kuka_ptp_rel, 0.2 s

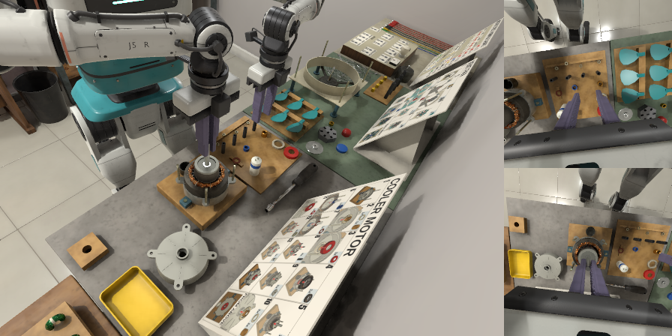R joints 101 13 -95 90 100 -87 66, 445 -6 178, 0 0 -100, -17 99 0, 11. L joints 74 58 -74 125 84 -96 77, 368 233 120, 0 0 -100, -20 98 0, 40. Torso joints 377. Base. Camera 815 -254 654, -43 48 -76, 62 77 13

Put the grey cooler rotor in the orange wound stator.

R: GRIP(0.0)
